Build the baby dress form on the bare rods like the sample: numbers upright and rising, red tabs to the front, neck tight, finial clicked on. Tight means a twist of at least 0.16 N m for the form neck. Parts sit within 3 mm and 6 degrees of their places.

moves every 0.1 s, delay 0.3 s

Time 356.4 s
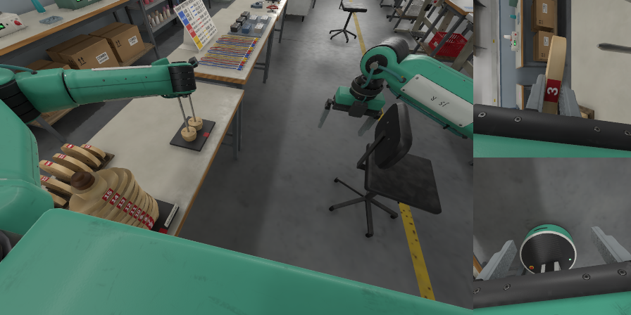C553 R582604354500600500595500470110e641564282 L431590406434535567526594476020e384555328

L525499519508497511500e558488517
L518498513506497508500e545494511
L512498508504498505500e532499507
L505500503502499502500e519501504
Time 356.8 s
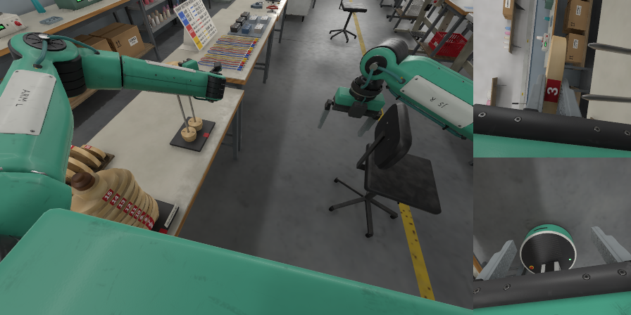C553 R582604353500600500595500470110e641565282 L445590418425510566508599493020e410546341

Le508503502
L499498499
hold
hold
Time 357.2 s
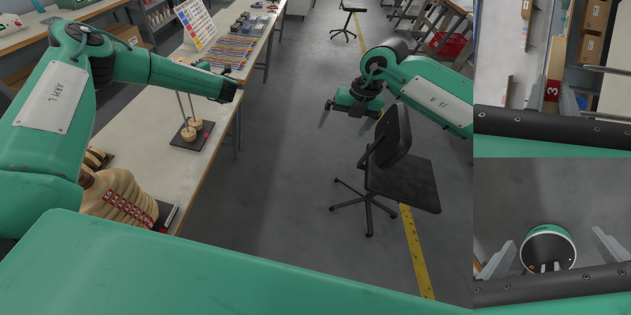C553 R582604353500600500595500470110e641565282 L451590423423500564500600500020e424543344

hold
L499499499500500501500
L498499499
hold
hold
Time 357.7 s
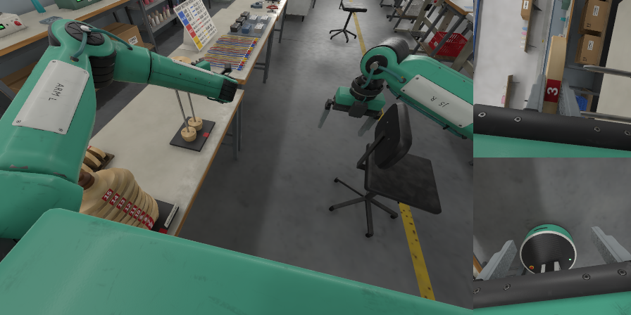C553 R582604353500600500595500470110e641565282 L451590423423500564500600500020e424543344

hold
L500508498
L501517498
L502522498500501500500
L502522498
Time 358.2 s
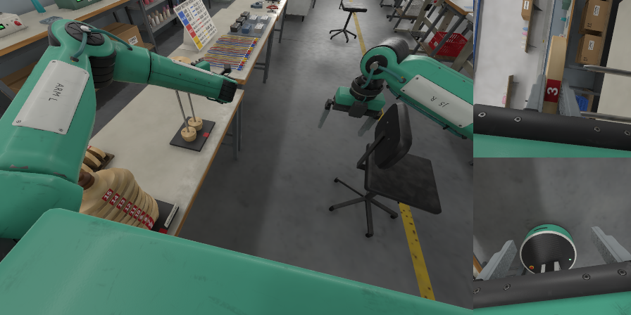C553 R582604353500600500595500470110e641565282 L450590423423499564499600500020e424543344

L500522498
L500521498
L500526499
L500533499
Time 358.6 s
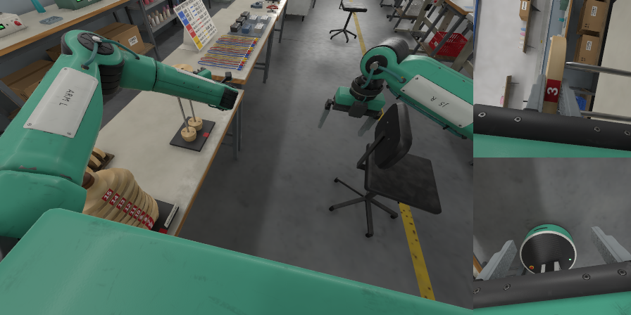C553 R582604353500600500595500470110e641565282 L451599422423500564500600500020e425549344

L499543499
L499550498
L500553498
L500553499
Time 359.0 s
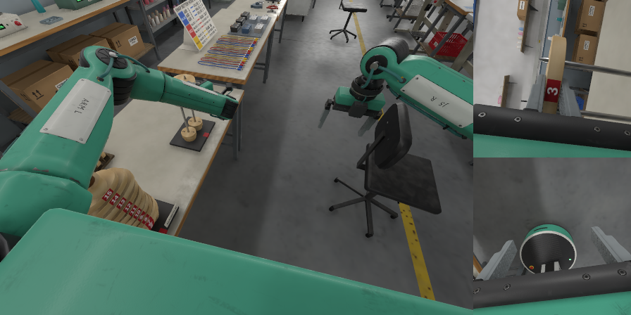C553 R582604353500600500595500470110e641565282 L451610423423500564500600500020e428557345

L500553499
L499553498
L499546498
L500539499
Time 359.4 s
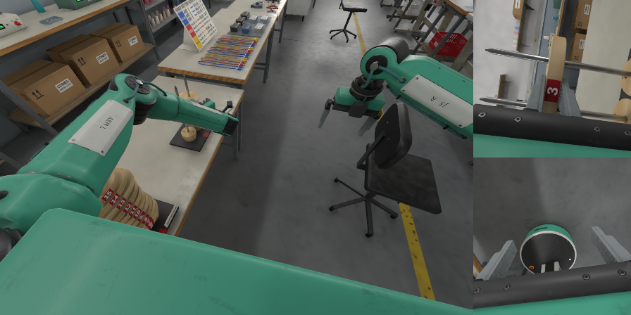C553 R582604353500600500595500470110e641565282 L451633423423500564500600500020e435572344

L500529499
L500519499
L499508499
R499499499
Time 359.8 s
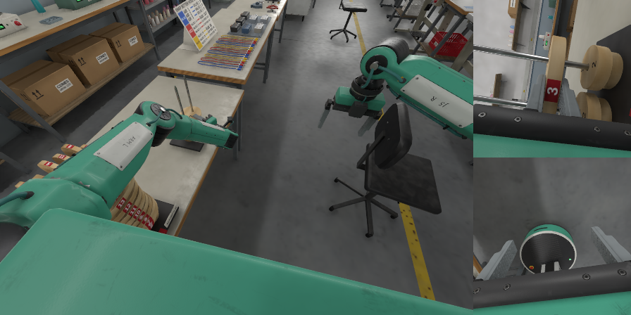C553 R582604353500600500595500470110e641565282 L451653422423500564500600500020e443589340

hold
hold
hold
L499498499501500500515
L499498499501500500506
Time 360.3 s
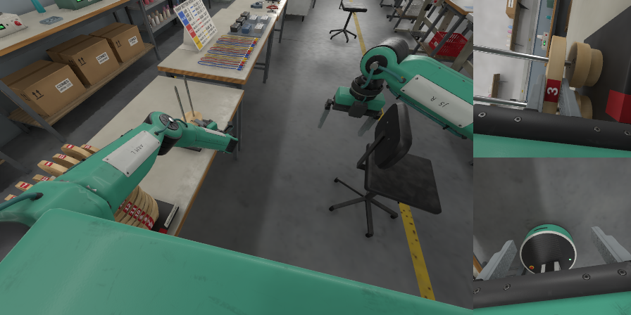C553 R582604353500600500595500470110e641565282 L451659422423500564500600500020e446594338

L501499498500500500500
L509498496
L518498493
L524498491
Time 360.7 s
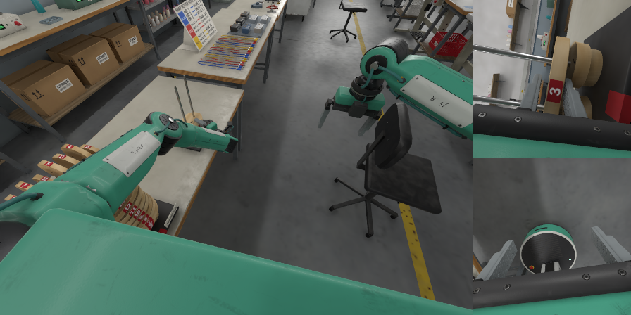C553 R582604353500600500595500470110e641565282 L451659422423500564500600500026e446594338

L524498491
L519496491
L510493490498501499500
L499486487496502497500
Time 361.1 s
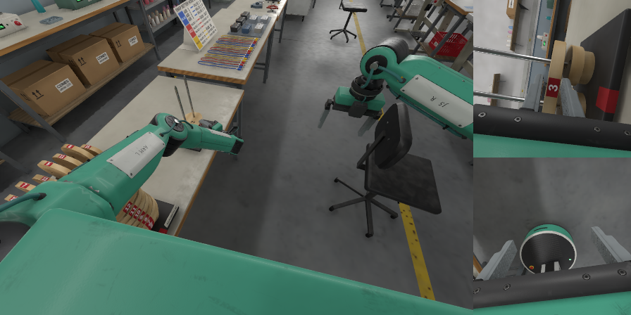C553 R582604353500600500595500470110e641565282 L459659420423500564500600500026e450594338

L489479482494503496500
L480471477492504495500
L475466473490505494500
L472463471489505493500
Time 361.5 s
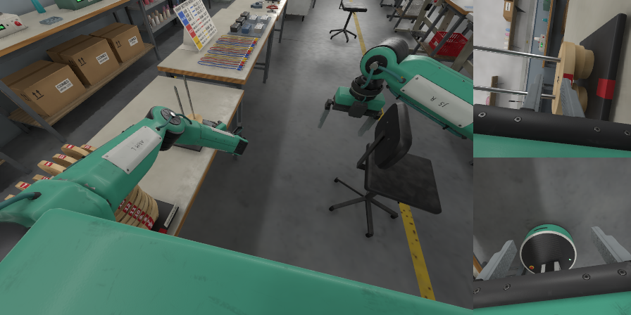C553 R582604353500600500595501470110e641565282 L462655415425504566502600496026e448590340

L470462469489506493500
L469463469489506494500
L468464469488506494500
L468466469488506494500
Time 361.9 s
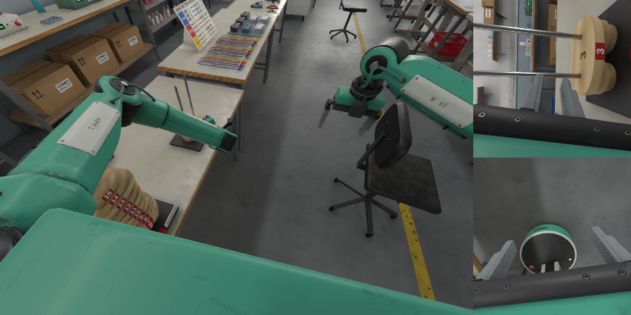C553 R582604353500600500595500470110e641565282 L452641404432521570510598481026e425571344

L467467469489506494500
L465469468489507494500
L464470468488507494500
L463471468488507494500
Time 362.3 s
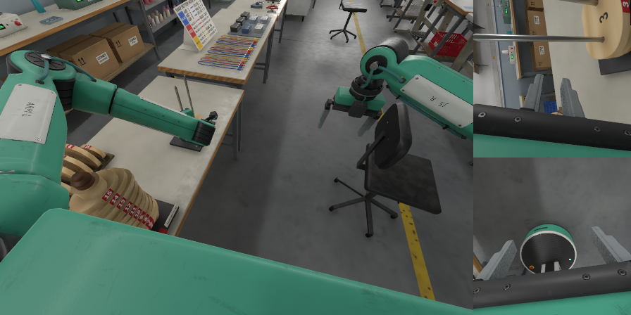C553 R582604354500600500595500470110e641565282 L440626392442538572516592464026e399554337

L462473467489508494500e435498436
L461476467489508494500e437514427
L460477468489508494500e447522423
L458479469490509494500
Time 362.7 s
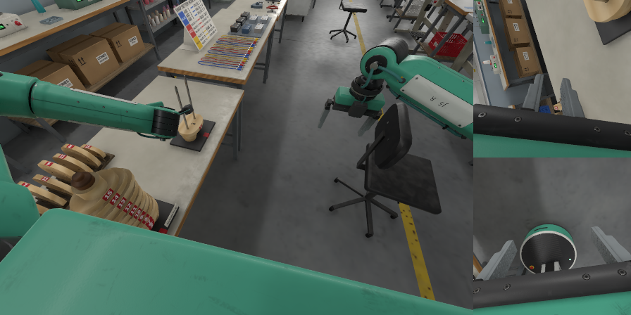C553 R582604354500600500595500470110e641565282 L425614379454555570519583447026e373544318

L458482469490509494500
L457485469490509495500
L456488469491510495500
L454492471491510495500e494536428
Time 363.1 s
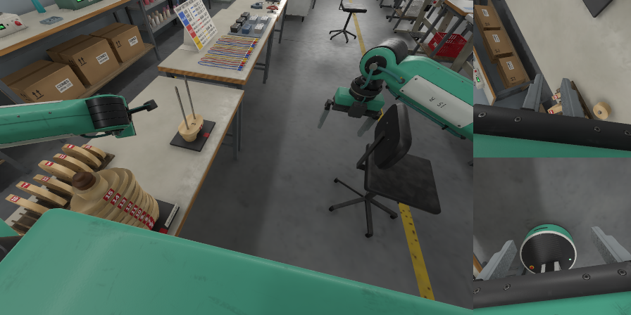C553 R582604354500600500595500470110e641565282 L408605366468569565518572433026e349552285

L452495471491510496500e501535436
L453498471492510496500e506529445
L453500470492510496500e508521452
L453503468492509496500e509516457
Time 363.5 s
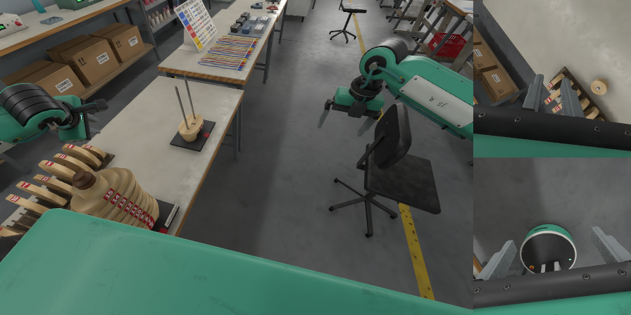C553 R582604354500600500595500470110e641565283 L388601354482579558512561421026e342567250

L454505466491509496500e509512464
L456507464491508496500e510512470
L457508463492508496500e510508473
L458511462492508496500e509505475
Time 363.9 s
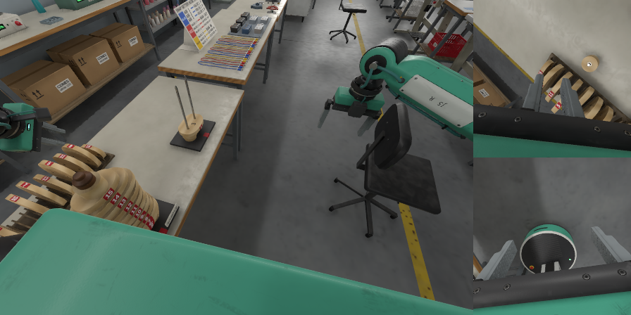C553 R582604354500600500595500470110e641565283 L368601341495586550504551414026e346577228

L460512461491507496500e507502479
L460512460491507496500e506500483
L461513459491507497500e505498485
L462515458492506497500e505497486
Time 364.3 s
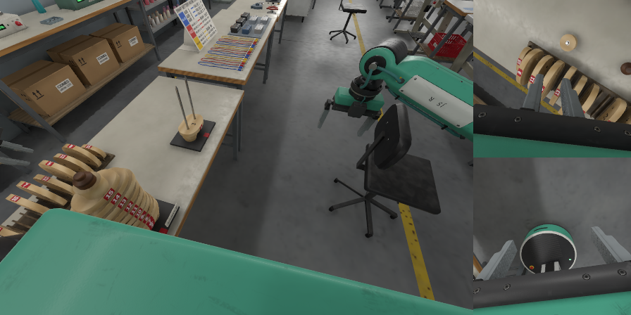C553 R582604354500600500595500470110e641565283 L350606326507592540496540408026e350582215

L463516458492506496500e503494489
L464516457492506496500e502494492
L464517457491506497500e501494494
L465517457492505497500e500493496
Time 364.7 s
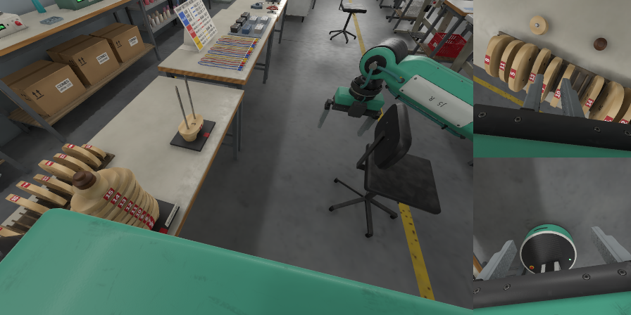C553 R582604354500600500595500470110e641565283 L333612309515595527489529405026e353581208

L465518456492505497500e498483495
L466519455492505497500e496476497
L467519456491505497500e496481501
L467519455492505497500e495490506
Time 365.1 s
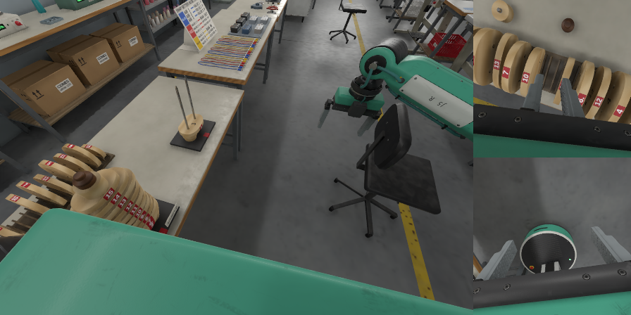C553 R582604354500600500595500470110e641565283 L317620291523596515483519403026e354579205

L468519456492505498500e495494508
L472517461493504498500e495494509
L476515465494503498500e494496511
L483511474495502499500e496498509
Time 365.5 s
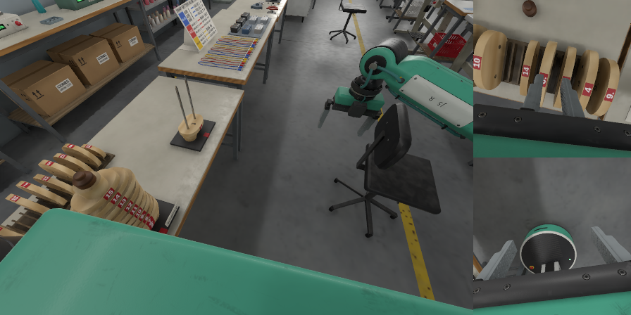C553 R582604354500600500595500470110e641565283 L303628273529596501476509403026e353572205

L489507482496502500500e496499508
L494503491
L498501496
hold
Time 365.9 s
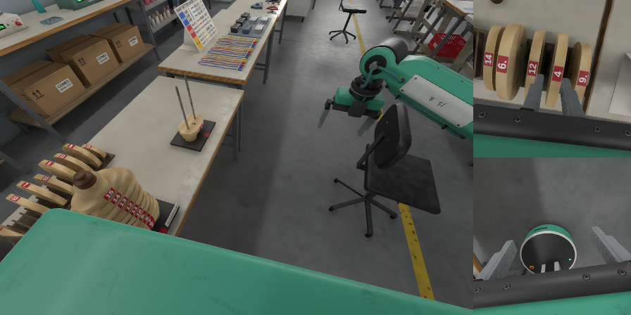C553 R582604354500600500595500470110e642565283 L294635260532595492472502404026e351570208

L501499499
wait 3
L502498500
hold
hold
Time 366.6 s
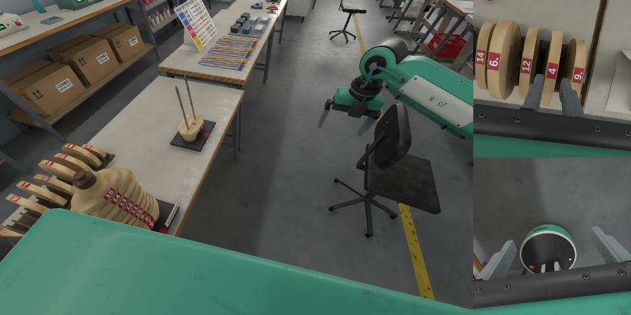C553 R582604354500600500595500470110e641565283 L292635259531595491471500404026e350570209

hold
L502506498500500500507
L504514497
L506519496
L508522496
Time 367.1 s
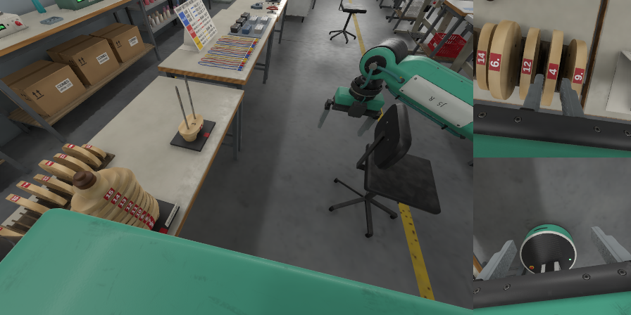C553 R582604354500600500595500470110e641565283 L293635259531595491471500404026e350570209

L509523497
L508521497e503512498
L507517497
L506513498
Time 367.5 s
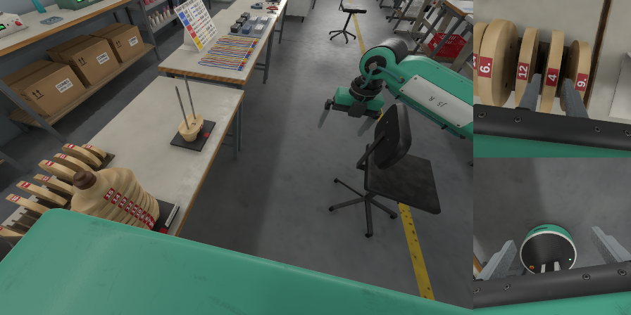C553 R582604354500600500595500470110e641565283 L295643258531595491471500404033e351573208

L503507498500500500500
hold
hold
hold
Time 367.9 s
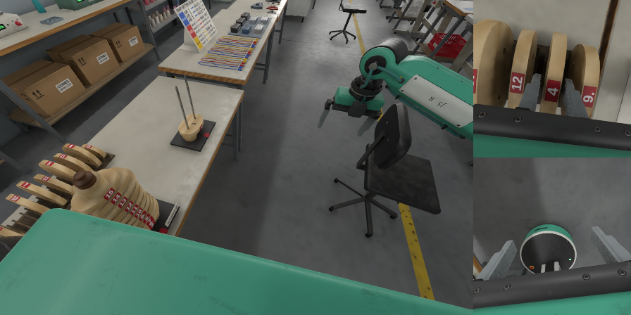C553 R582604354500600500595500470110e641565283 L297651257531595491471500404033e353577207

L501498499500500500467
hold
hold
hold
L499494500
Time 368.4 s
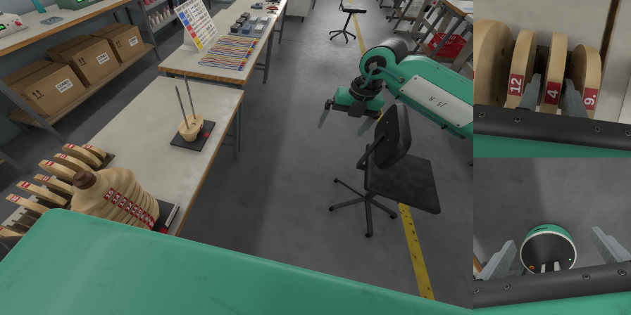C553 R582604354500600500595500470110e641565283 L298652257531595491471500404025e353577207

L496486500
L493475501
L490466502e496489505
L489460503501499502500
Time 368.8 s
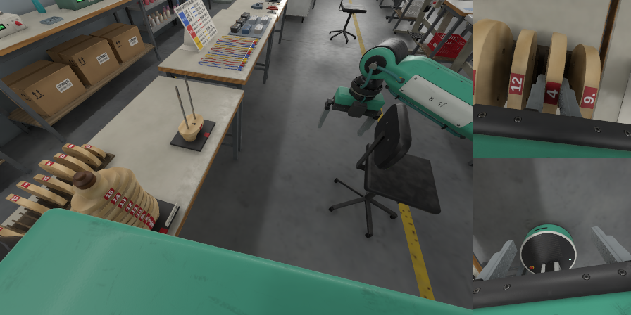C553 R582604354500600500595500470110e641565283 L297650257531595491471500404020e353576207

L488457503501497504500
L489454502502494507500
L491451502503491511500e505487485
L492449502504489513500
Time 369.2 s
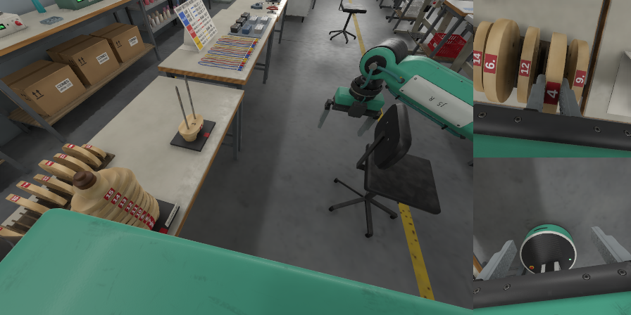C553 R583604354500600500595500470110e642565283 L293636259530595492472500404020e351571208

L493450502505488514500
L495451503505488514500
L497451505505487514500e508489484
L500450508506487513500e507492487
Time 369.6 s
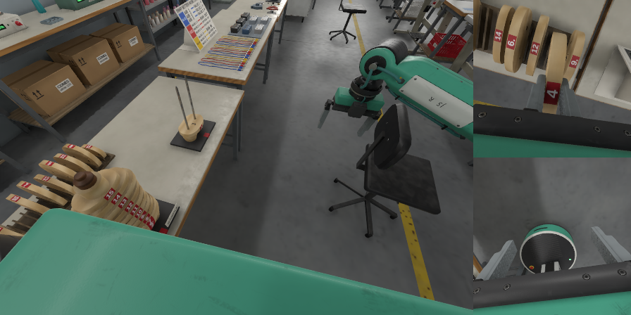C553 R583604354500600500595500470110e642565283 L288616260515599499486501401020e353565202

L504450511507487513500e506493489
L509450514507486512500e506493490
L515451518508486511500
L521453522509487508500
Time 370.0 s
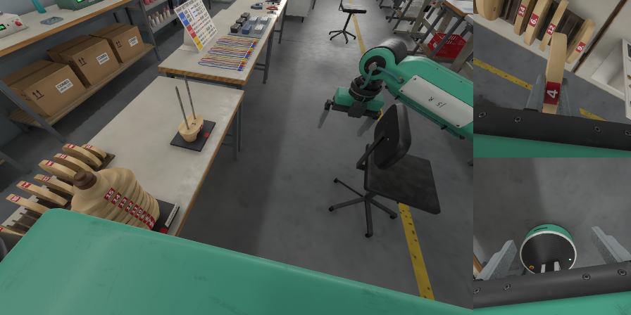C553 R582604354500600500595500470110e641565283 L287596263494600508504508400020e356559195

L527457526510487506500e500495500
L531464530510488504500e498499503
L536469533510490502500e495501508
L539475534510492499500
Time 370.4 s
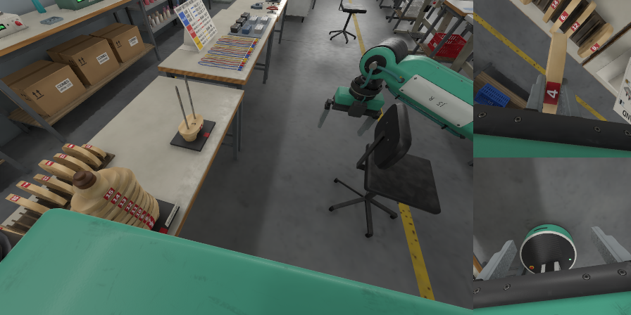C553 R582604355500600500595500470110e641565283 L294575272477596516522521405020e358555192

L542481535510493498500
L544486536510494496500
L545489536510495495500e491505516
L545492536510496494500e490508518
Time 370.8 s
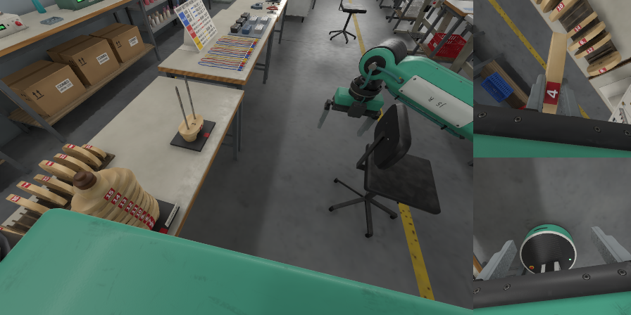C553 R582604354500600500595500470110e641565283 L310564286473593526535535413020e357556194

L547496537510497494500e490507520
L547499537510498493500e490507521
L547500536510498493500e491506520
L547502536509499492500e490506522
